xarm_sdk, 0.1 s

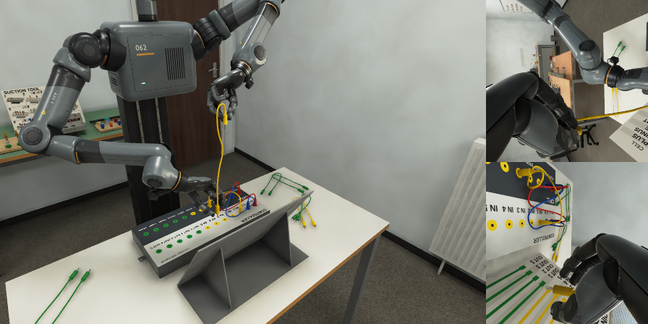R 468 -27 198, 67 30 -68, -42 91 -2, 34, tips 17 21 123, 26 72 125, 6 72 124, -13 40 67. L 457 20 494, 64 -38 -67, 51 86 0, 1, tips 17 -35 123, 24 -50 123, 6 -57 125, -14 -42 57. Base. Camera 1104 -448 763, -68 57 -46, 63 77 2
right.set_servo_cartesian([468.4, -26.5, 197.8, -178.7, 46.9, -154.2])
right.set_gripper_position(302)
right.move_thumb(16.8, 21.2, 123.1)
right.move_index(25.8, 71.6, 124.6)
right.move_middle(5.6, 71.8, 124.4)
right.move_ring(-13.1, 40.3, 66.7)
left.set_servo_cartesian([457.0, 20.4, 493.8, 179.9, 48.0, 149.3])
left.set_gripper_position(13)
left.move_thumb(17.0, -35.4, 123.2)
left.move_index(23.8, -49.9, 123.4)
left.move_middle(5.6, -56.7, 125.0)
left.move_ring(-13.5, -42.5, 56.6)
base.move(0.0, 0.0, 0.0)

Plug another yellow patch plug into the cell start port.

right.set_servo_cartesian([468.4, -26.6, 197.8, -178.7, 46.9, -154.2])
right.set_gripper_position(231)
right.move_thumb(16.8, 24.7, 123.1)
right.move_index(25.8, 66.9, 124.6)
right.move_middle(5.6, 66.8, 124.3)
right.move_ring(-13.1, 40.2, 66.8)
left.set_servo_cartesian([456.9, 20.4, 493.9, 179.9, 48.0, 149.4])
left.set_gripper_position(0)
left.move_thumb(17.2, -44.0, 120.4)
left.move_index(23.9, -48.7, 123.1)
left.move_middle(5.6, -51.3, 122.9)
left.move_ring(-13.4, -42.2, 56.6)
